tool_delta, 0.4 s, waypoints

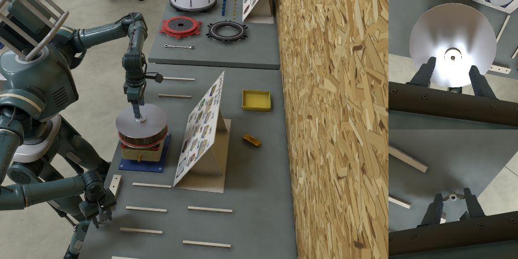R -333 1173 789, 0 100 0, -79 0 -62, 40. L -218 964 1144, 0 100 0, -10 0 -99, 65. Base. Camera 2019, -1 68 73, 100 1 0

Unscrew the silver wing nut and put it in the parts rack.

R500500506500500500490 L501500513500500500495 B500500500
